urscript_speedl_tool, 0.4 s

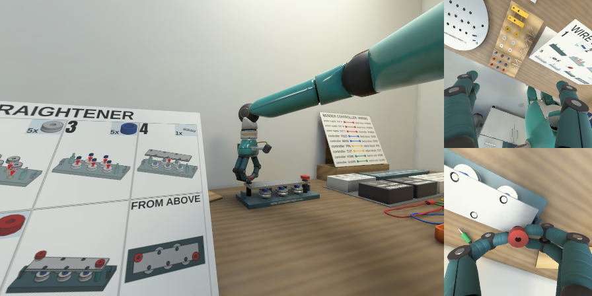R 94 136 517, 1 100 0, -70 0 -71, 20, tips 0 -20 129, 12 18 130, -12 17 130. L -464 -173 7, 0 100 0, 75 0 66, 126, tips 0 75 145, 12 -74 147, -12 -74 147. Base. Head -41 2. Camera 204, 0 4 100, 100 0 0

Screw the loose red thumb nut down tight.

speedl(in_tool([-0.001, 0.001, 0.000, 0.02, -0.02, 2.24]), a=5) # right
rq_move(244) # right
set_thumb([0.000, 0.000, 0.000]) # right
set_index([0.000, 0.000, 0.000]) # right
set_middle([0.000, 0.000, 0.000]) # right
speedl(in_tool([0.000, 0.000, 0.000, 0.00, 0.00, 0.00]), a=5) # left
rq_move(0) # left
set_thumb([0.000, 0.000, 0.000]) # left
set_index([0.000, 0.000, 0.000]) # left
set_middle([0.000, 0.000, 0.000]) # left
set_base([0.000, 0.000, 0.000])
set_head([0.00, 0.00])
